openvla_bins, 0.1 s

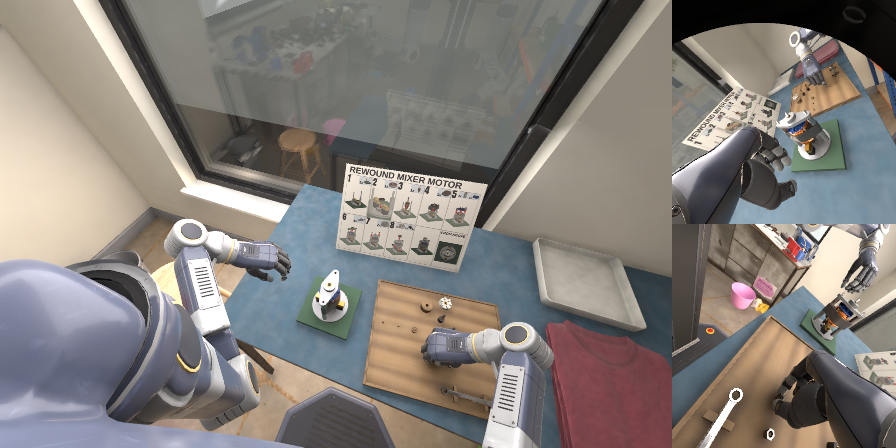R 255 357 663, 0 64 77, -96 -20 17, 0, tips 15 36 124, 16 57 125, 6 44 74, -9 40 65, -21 39 59. L -159 140 674, 20 59 78, -97 23 7, 19, tips 15 -30 125, 21 -64 125, 4 -65 126, -12 -65 122, -28 -67 109. Base. Camera 765, 0 -63 -77

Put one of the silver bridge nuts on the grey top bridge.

128 127 127 128 128 128 0 128 128 128 128 128 128 128 128 127 128 128 127 128 128 128 128 128 128 128 128 128 51 128 128 128 128 128 128 128 128 128 128 128 128 128 128 128 128 128 128
